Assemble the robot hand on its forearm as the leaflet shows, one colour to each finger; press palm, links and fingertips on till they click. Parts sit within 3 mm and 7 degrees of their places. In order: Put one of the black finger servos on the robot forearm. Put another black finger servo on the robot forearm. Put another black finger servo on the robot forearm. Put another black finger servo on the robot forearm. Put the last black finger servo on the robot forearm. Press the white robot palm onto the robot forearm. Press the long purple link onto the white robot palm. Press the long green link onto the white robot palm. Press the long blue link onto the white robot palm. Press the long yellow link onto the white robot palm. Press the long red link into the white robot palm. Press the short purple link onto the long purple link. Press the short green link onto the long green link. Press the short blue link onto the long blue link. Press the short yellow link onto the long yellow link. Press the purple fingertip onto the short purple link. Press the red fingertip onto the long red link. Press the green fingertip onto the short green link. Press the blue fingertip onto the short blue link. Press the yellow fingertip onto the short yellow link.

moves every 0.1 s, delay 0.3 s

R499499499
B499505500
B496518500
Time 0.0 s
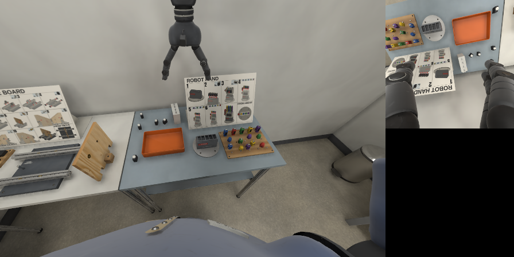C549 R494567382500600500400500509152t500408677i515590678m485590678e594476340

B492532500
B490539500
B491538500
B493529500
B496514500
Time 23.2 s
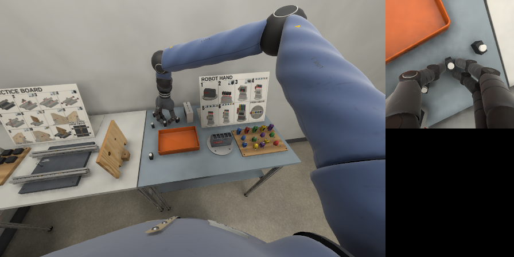C549 R458647393488599493408492538018t500479676i515522678m485517678e566528367

R499498499
hold
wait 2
R499496500501497499500
R498494499502493499500
R498493499503488500500
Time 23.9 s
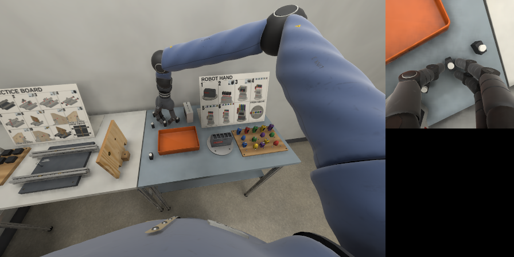C549 R458647393488599493408492538021t500478677i515521678m485521678e566528367

R499494499504484500500t500496500i500504500m500504500
R499495499505483500500t500494500i500506500m500507500
R498495499505483500500
R498495499505483500500e495488497
R498496499505483501500e497488497
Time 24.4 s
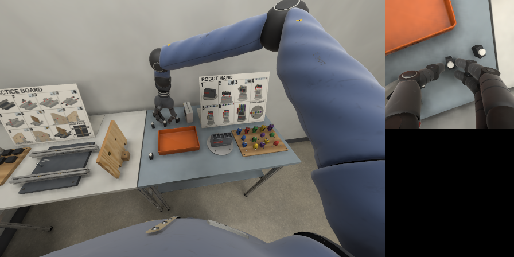C549 R458645393490599495403491521022t500477677i515521678m485521678e565523366

R498496499504483501500
R499495499504483501500
R499495499505483502500
R499496498504483502500
R498496498504483502500
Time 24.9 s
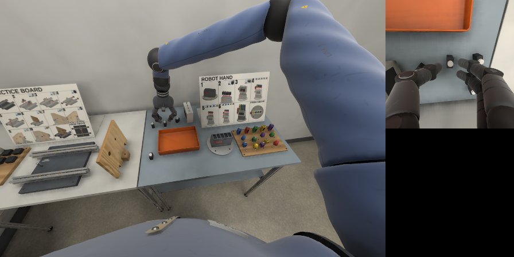C549 R457643394490599501402490484033t500472677i515527678m485527678e564516364

R498496499504483503500
R498495499504483504500e509495498
R499495499503483503500e509495498
R499495499503483503500e509497498
R499497498503483504500e511498498
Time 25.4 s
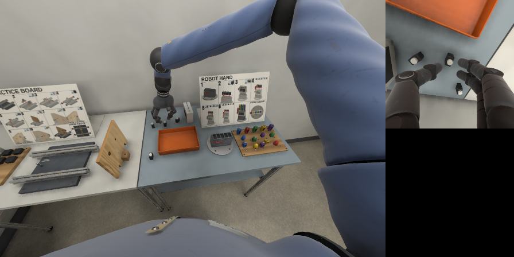C549 R457641393484599505413488452033t500472677i515527678m485527678e568512363

R499496498503483504500
R499496499503483504500
R499496499502483504500
R499496499502483505500
R499496499502483505500
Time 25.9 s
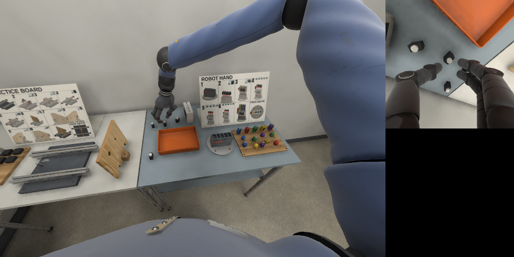C549 R456639393477597504432487428033t500472677i515527678m485527678e572509361

R499497499501483505500e509500499
R499497499501483505500
R499497499501484504500
R500497500500487504500
R499497500500490503500
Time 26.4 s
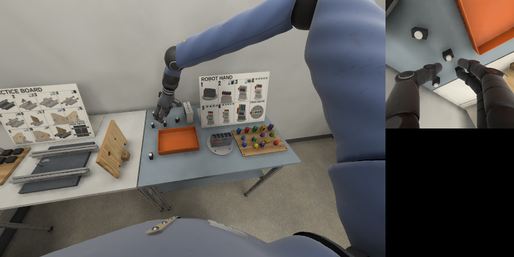C549 R456638393468595498461485409033t500472677i515527678m485527678e577509361

hold
R499499498500498500500
R499499499
hold
R499500499500501500500
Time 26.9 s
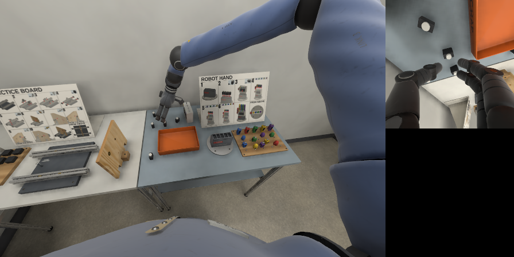C549 R456637393464593492482484403033t500472677i515527678m485527678e579509360

R499505499500503501500
R499510499500505501500
R499514499500505500500
R499515499500504500500
R499513499
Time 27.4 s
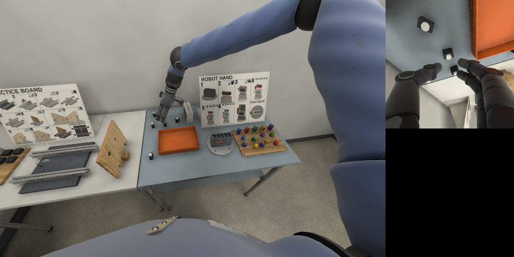C549 R456638393463593492481484403033t500472677i515527678m485527678e580510361

R499510499
R499507499
R499503499
R499501499
Rt500505500i500496500m500496500
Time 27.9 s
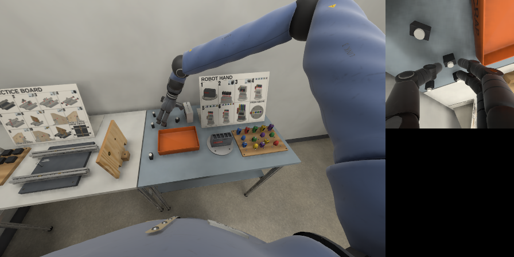C549 R456646393463593494476484404033t500472677i515527678m485527678e580517363

Rt500506500m500495500
Rt500506500i500495500
Rt500506500i500495500m500495500
Rt500501500i500500501m500495500
Ri500501500m500495500
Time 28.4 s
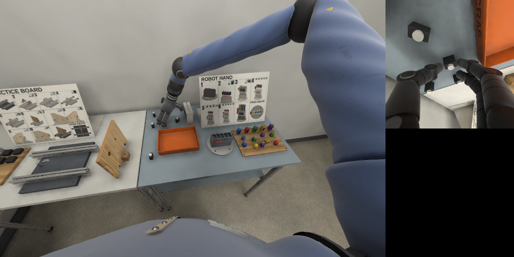C549 R456647393463593494476484404027t500475677i515524678m485525678e580518363

Rm500495500
Rm500495500
Rm500495500
Rm500495500
Rm500495500
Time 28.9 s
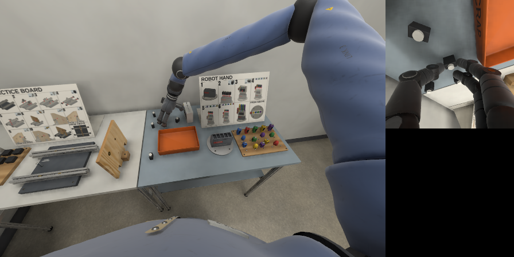C549 R456647393463593494476484404021t500477677i515524678m485517678e580517363

Rm500495500
Rm500495500
Rt500504498i500497499m500499499
Rt500509497i500493498m500496498
Rt500514495i500489497m500493496
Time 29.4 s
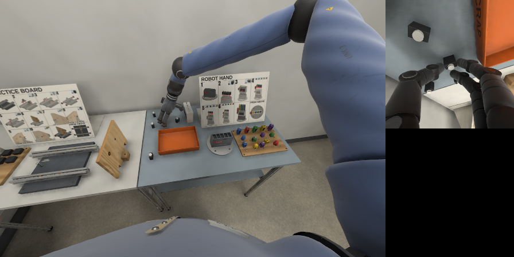C549 R456647393463593494476484404017t500477677i515524678m485510678e580517363

Rt500513495i500488496
Ri500487496m500495498
Rt500510496i500485495
hold
hold
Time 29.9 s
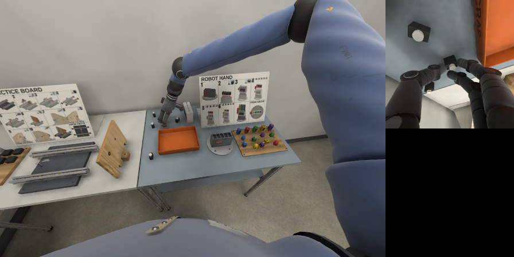C549 R456647393463593494476484404009t500482676i515525678m485503675e580517363

R499495499
R499491499e501493498
R500486499
R499482499
R499481499
R499482500
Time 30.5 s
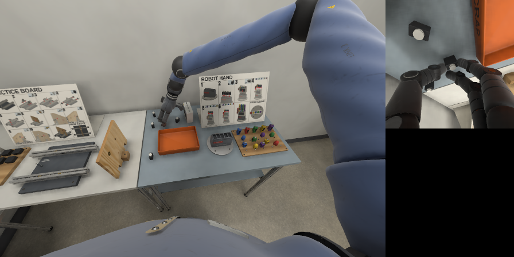C549 R456644392462592494476484404008t500482675i515525678m485501674e581514362

R499486500
R499491499
R499496499
hold
hold
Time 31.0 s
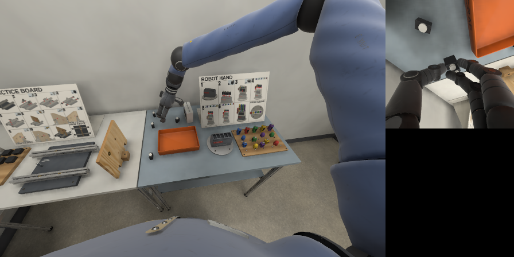C549 R456636393463593494476484404008t500482675i515525678m485501674e582510360

R507497496
R516494493
R529492488499499500500e525493492
R538491484498499499500e534489488
R545490481498499499500e540491485
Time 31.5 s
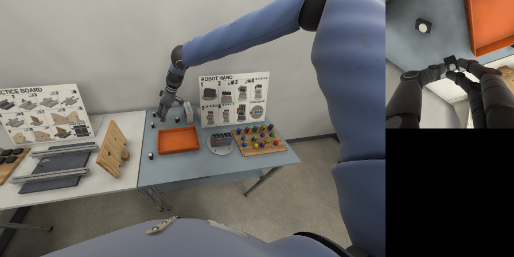C549 R457635392463593494476484404008t500482675i515525678m485501674e583510360

R548491480498498499500e544492483
R549491480t500509498i500484495e544492481
R549491480498499499500e543492479
R549491479498499499500e543492476
R549491479498498499500t500511496i500483495m500498500e542494475
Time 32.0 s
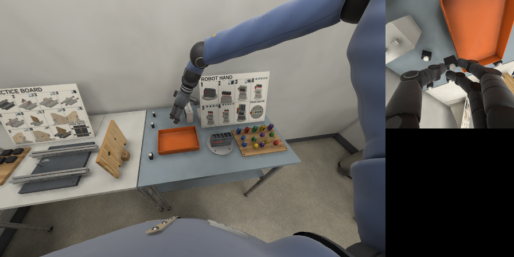C549 R479631384463593491477482404008t500482675i515525678m485501674e603504352

R549492479498498499500e542495473
R548492480498499499500e540495472
R548492480498499499500e539496470
R549492479498498499500e539497468
R549494478497498498500e537499468
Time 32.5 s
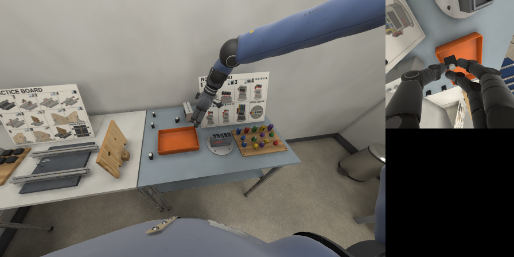C549 R506626372464592489479480404008t500482677i515525679m485500674e628500338

R546495480
R538498484498499499500e533514475
R529500488498498499500e527519483
R518503493
R508504496
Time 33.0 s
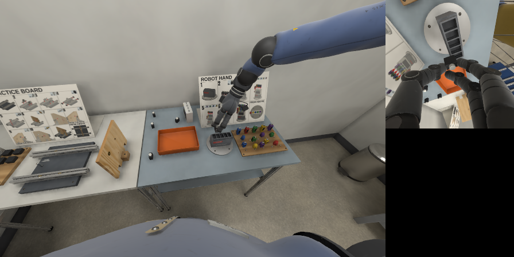C549 R533623361465592485480477405007t500482677i515525679m485499674e649498320

R502503498
hold
R500499499
hold
hold
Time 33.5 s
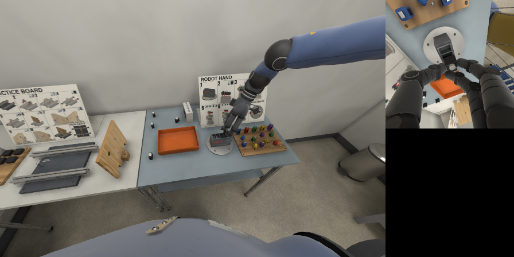C549 R542625358465592483482476405007t500482677i515525679m485499674e657504315

hold
R498499500501500500500
R498499501504501500500
R499500500504501500500
R500501499
R499502499
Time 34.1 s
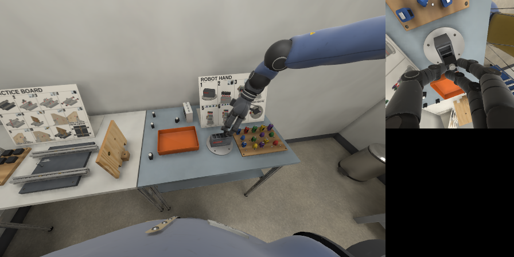C549 R542625358466592483482476405007t500482677i515525679m485499674e657504315

R499503499
R499503499
R499502499
R499502499
R499502499
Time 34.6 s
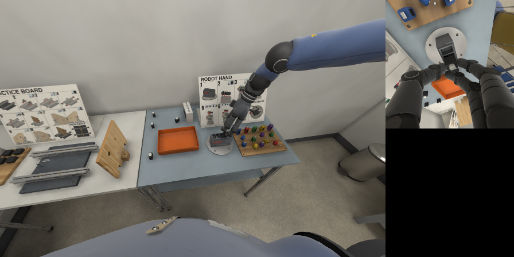C549 R542627358465593487481479404007t500482677i515525679m485499674e658505314

R499501499t500510496i500482494
R499501499
R499502499
R499503500
R499503500
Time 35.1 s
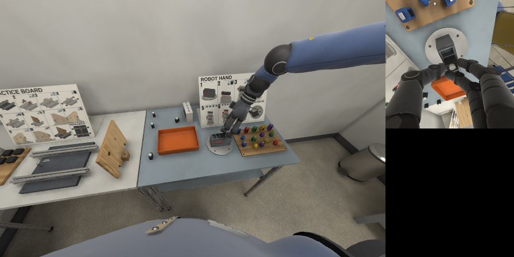C549 R542628358465593487481479404007t500482677i515524679m485499674e658506315

R499503499
R499503499
R499504499501500500500
hold
R499500499
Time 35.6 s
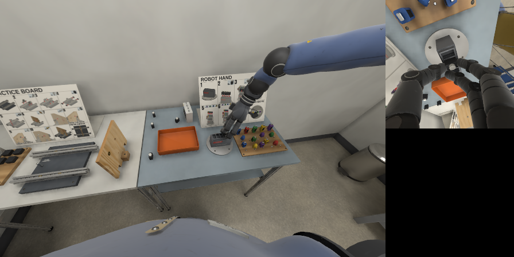C549 R543631358465593487481479404007t500482677i515524679m485499674e658507316

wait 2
Rt500505498i500491497
R499499499t500499500i500499500
R499498499t500498500i500501500m500502500
Rt500497500i500502500m500503500
Rt500497500i500503500m500505500
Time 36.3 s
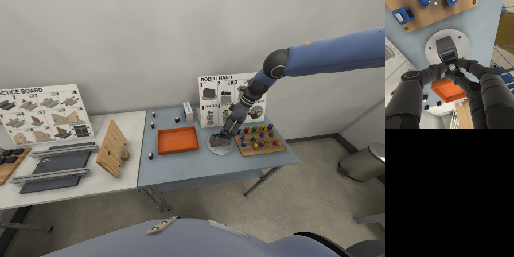C549 R543632358465593488481480404008t500482676i515525679m485499674e659508316

Rt500492500i500507500m500514502
Rt500491500i500508499m500522503
Rt500494500i500503499m500521503
Ri500498499m500514502
R498497499i500494500m500507501
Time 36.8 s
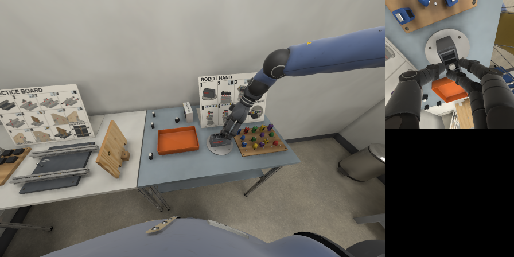C549 R543631358465593488481480404017t500477677i515529679m485505674e659508316

R498490499e499494497
R494484500
R480482501500499500500
R465484503
R454490505501498500500e469491527
